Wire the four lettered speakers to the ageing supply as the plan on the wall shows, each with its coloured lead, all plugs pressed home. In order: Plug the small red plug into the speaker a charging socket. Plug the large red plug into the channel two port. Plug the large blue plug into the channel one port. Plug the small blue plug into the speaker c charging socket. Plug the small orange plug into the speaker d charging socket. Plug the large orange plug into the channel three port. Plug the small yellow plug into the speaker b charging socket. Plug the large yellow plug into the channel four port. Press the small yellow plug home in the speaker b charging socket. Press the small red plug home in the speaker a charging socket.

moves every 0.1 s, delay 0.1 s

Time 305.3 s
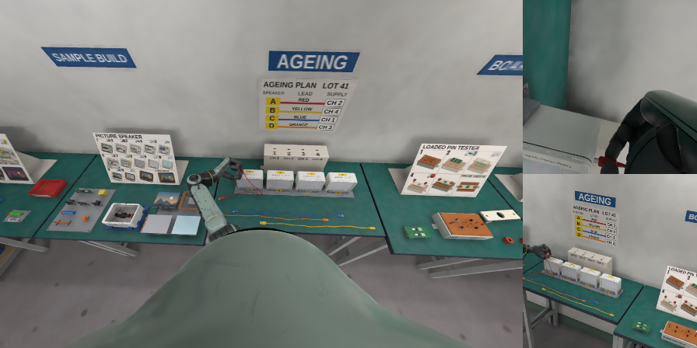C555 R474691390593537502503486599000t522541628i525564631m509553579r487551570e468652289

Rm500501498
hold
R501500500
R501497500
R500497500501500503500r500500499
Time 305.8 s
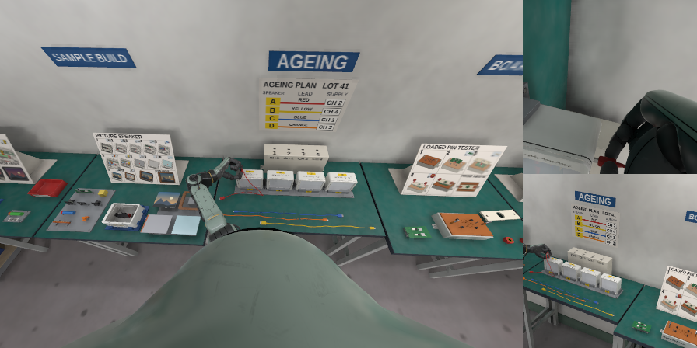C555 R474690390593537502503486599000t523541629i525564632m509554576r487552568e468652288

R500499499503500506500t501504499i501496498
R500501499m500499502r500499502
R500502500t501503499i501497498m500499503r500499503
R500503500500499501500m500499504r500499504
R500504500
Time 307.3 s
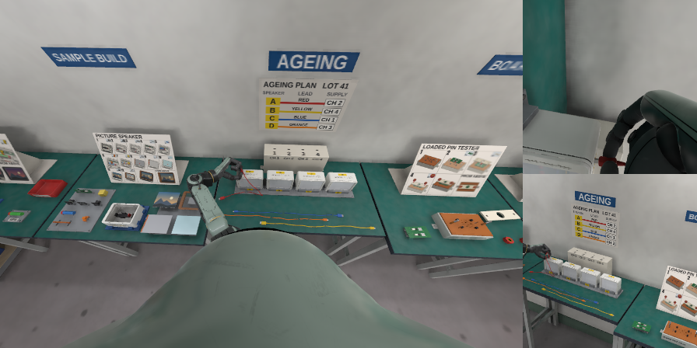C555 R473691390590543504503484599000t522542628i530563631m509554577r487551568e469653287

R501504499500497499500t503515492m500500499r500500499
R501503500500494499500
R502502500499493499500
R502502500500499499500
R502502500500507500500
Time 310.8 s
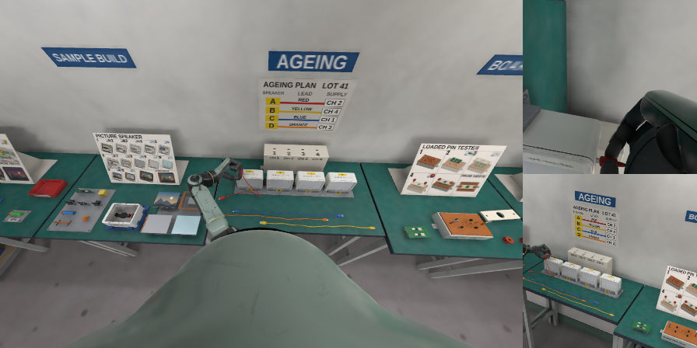C555 R473692390590543505502484599000t522542628i525564631m509554575r487551567e469653287

hold
hold
R501499500
R501495500
R501495501499500504500t504514493i502486491
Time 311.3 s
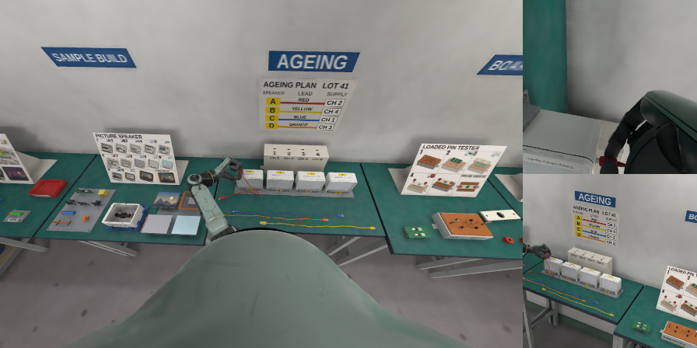C555 R473691390590543504503484599000t523542629i526563632m509554575r487551567e469653287

R502497500498499508500t503509496i501491494
R503499499497499510500t503507497i501492495
R502499500497500510500t503508497
Ri501493496
Rt502508497
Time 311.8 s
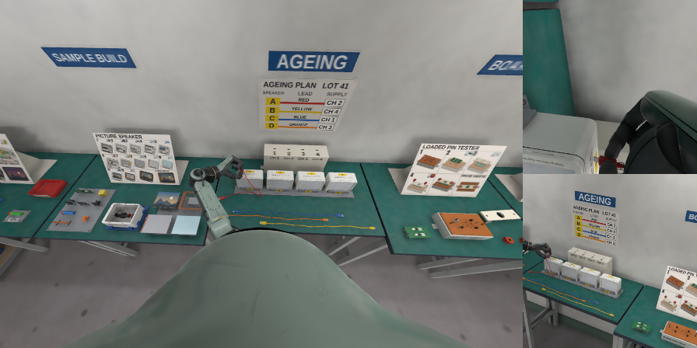C555 R474690390584555503504488599000t524542629i525563632m509554575r487551567e472655285

R500500500500500500500
hold
hold
hold
R500501500496500501500
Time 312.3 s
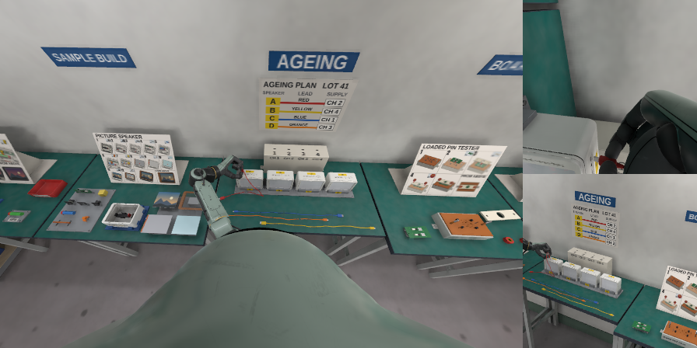C555 R474690390583556502505489599000t524542629i525563632m509554575r487551567e472655285

R499501500493500502500
R499501501494500503500t502509496i502492495
R499502501496499502500t502508497i502493496
R499503500
R499503499
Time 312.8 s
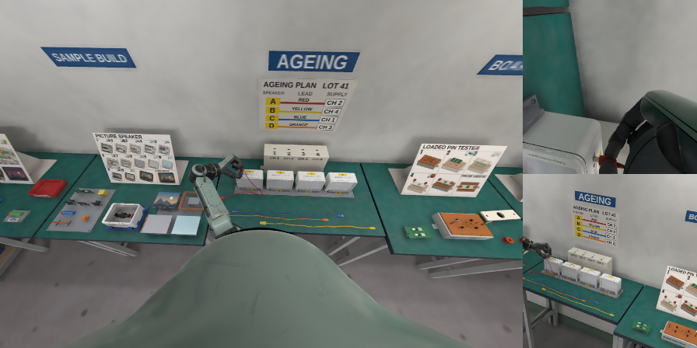C555 R474691390581558498504498600000t524542629i526563632m509554575r487551567e472654287

R500503499t502508496i501491495
Rt502510496i501490494
Rt502511495i501488493
R500503499499500500500t502512494i501487492
Rt503514493i502486491
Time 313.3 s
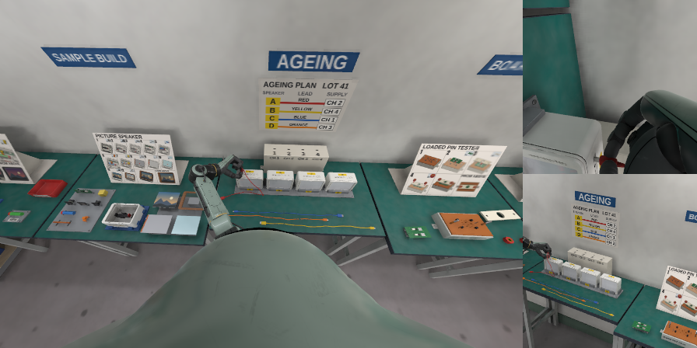C555 R473691390581559498504498600000t523542629i526564632m509554575r487551567e472654287

Rt503516492i503485490
hold
hold
R500501500
R500500499
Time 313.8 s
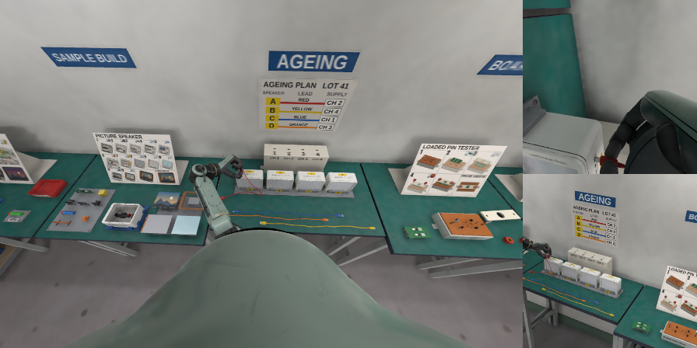C555 R473691390581559498504498600000t523542629i525564632m509554575r487551567e472654287

hold
hold
hold
R501501499t503514493i503486491
R501502499t503515492i503485490
hold
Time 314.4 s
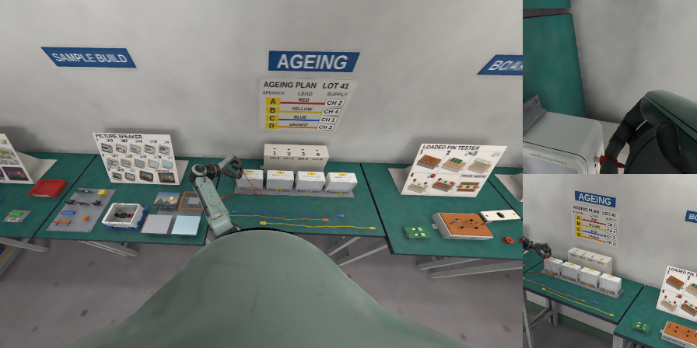C555 R473691390581559498504498600000t523542629i525564632m509554575r487551567e472654287

hold
hold
hold
R500501499
R500500499
R500499500
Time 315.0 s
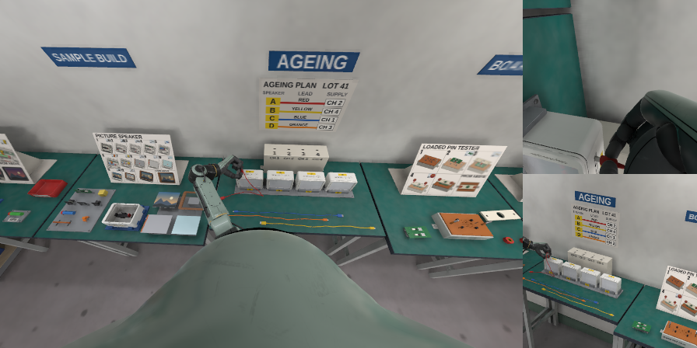C555 R473691390581559498504498600000t523542629i525564632m509554575r487551567e472654287

R501498500
Rt503514493i503487491
Rt502509496i502491495
R500499500t502507497i502492496
hold
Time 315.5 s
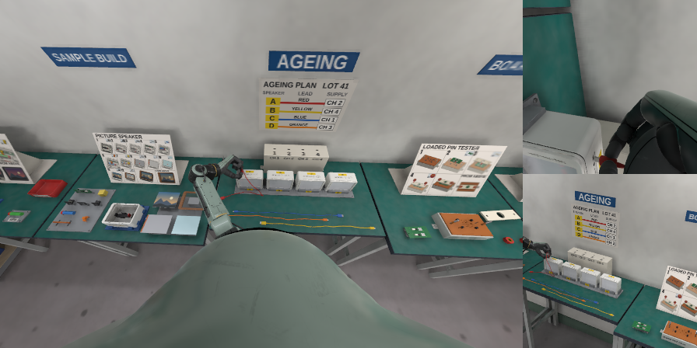C555 R474691389581559497504499600000t524542629i525564632m509554575r487551567e472654287

hold
Rt501508497
hold
hold
hold
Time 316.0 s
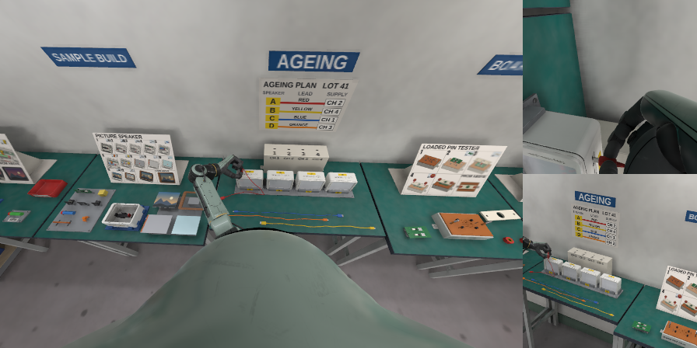C555 R474691389581559498504499600000t523542629i526563632m509554575r487551567e472654287

hold
R500501500
R499502500
R499502500
R499502500
R500503499
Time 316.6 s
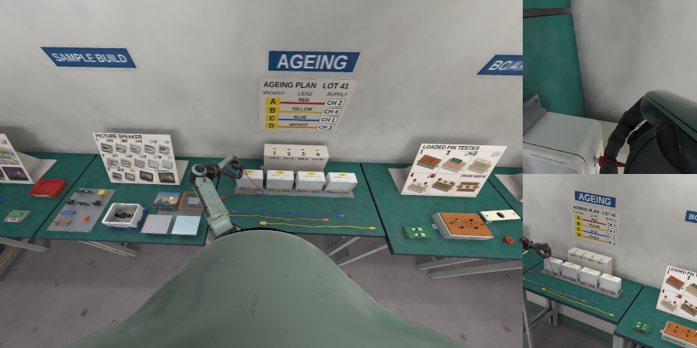C555 R473691390581559498504498600000t523542629i526563632m509554575r487551567e472654287

Rt503509496i501491494
Rt503510495i501489493
Rt503512494i501488492
Rt503513494i501487492
Rt503515493i501485491
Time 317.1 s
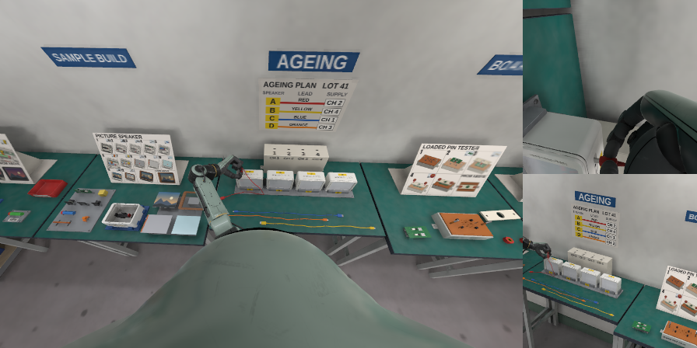C555 R473691390581559498504498600000t523542628i527563631m509554575r487551567e472654287

Ri503485490
hold
hold
hold
R500500500
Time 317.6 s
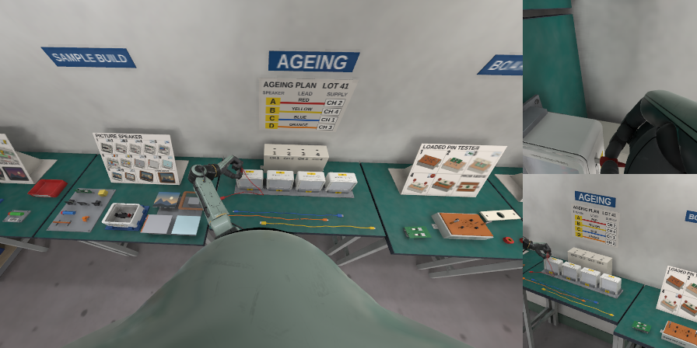C555 R473692390581559498504498600000t522542628i525563631m509554575r487551567e472654287

R501499500
R501498500t504513494i503487492
R501497500t503509496i502491494
Rt503507497i502493496
hold
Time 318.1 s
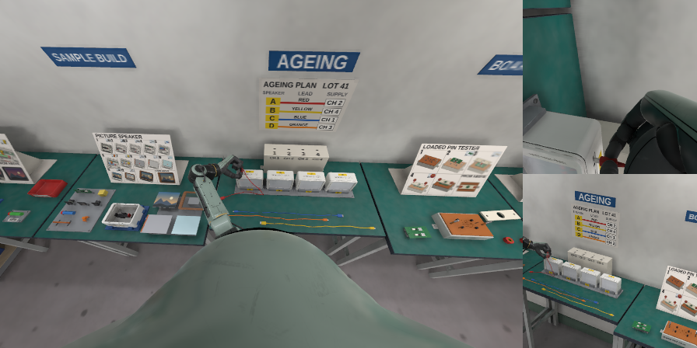C555 R473691389581559498504499600000t523542628i525563631m509554575r487551567e472654287

R500501501
R500502501
R500502500
R500502499
R500502499
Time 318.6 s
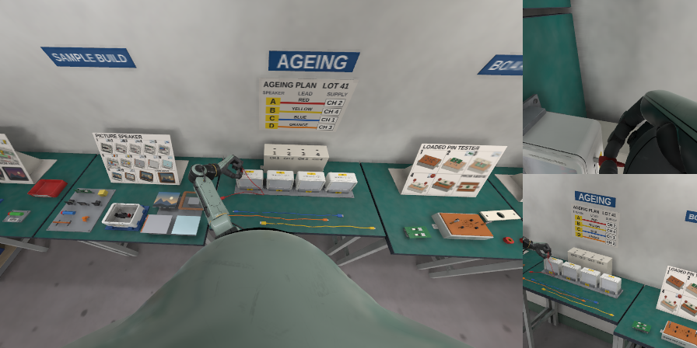C555 R473691390581559497504499600000t524542628i526563632m509554575r487551567e472654287

R500503500i500491495
R500503500t502509496i501490494
Rt502511495i501489493
Rt503513494i503488492
Rt503514494i502486491
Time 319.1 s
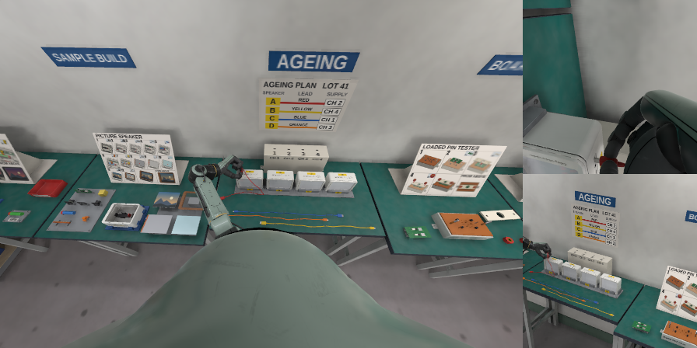C555 R473691390581559498504498600000t523542628i526563631m509554575r487551567e472654287

Rt503515493i503485491
hold
hold
Ri503485490
hold
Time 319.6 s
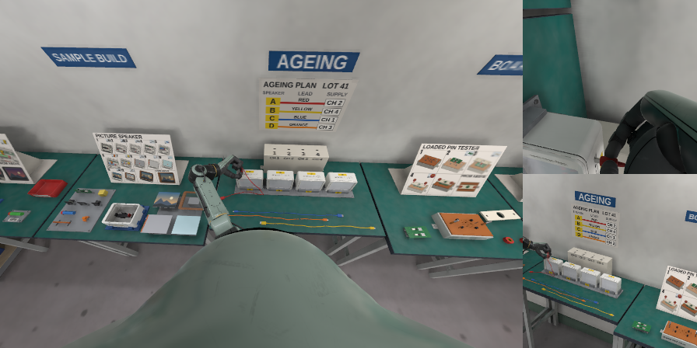C555 R473692390581559498504498600000t523542628i526564632m509554575r487551567e472654287

hold
hold
hold
hold
R501500500
